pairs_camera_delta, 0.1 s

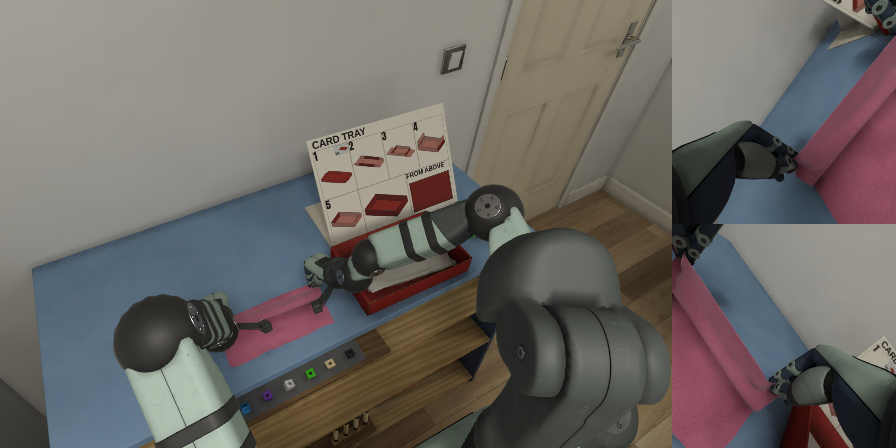R -51 138 1034, -12 58 80, -58 -70 42, 0, tips 13 38 104, 20 43 106, 4 42 105, -11 38 102. L -241 205 966, -7 56 82, 36 78 -50, 0, tips 12 -39 104, 20 -43 106, 3 -40 105, -11 -38 102. Base. Camera 911, 0 -71 -71

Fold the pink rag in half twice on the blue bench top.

R: position x=+7 y=+19 z=+0 rotation rx=+2.2 ry=-0.9 rz=+0.8 thumb thumb_x=+2 thumb_y=+19 thumb_z=-9 index index_x=-4 index_y=-15 index_z=-7 middle middle_x=+0 middle_y=-6 middle_z=-3 ring ring_x=+0 ring_y=+1 ring_z=+0 | L: position x=+7 y=+19 z=-1 rotation rx=+2.3 ry=-0.8 rz=+0.5 thumb thumb_x=+3 thumb_y=-19 thumb_z=-9 index index_x=-5 index_y=+16 index_z=-7 middle middle_x=+1 middle_y=+6 middle_z=-3 ring ring_x=+0 ring_y=+0 ring_z=+0 | base forward=+0 left=+0 turn_left=+0.0
